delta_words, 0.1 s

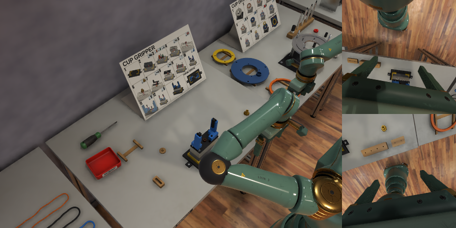R 500 962 892, 0 100 0, 76 0 66, 110. L 336 927 652, 0 100 0, -75 0 -66, 110. Base. Camera 1184, 0 76 65, 100 0 0

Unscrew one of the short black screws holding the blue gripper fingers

R away 1 L away 1 B512542431
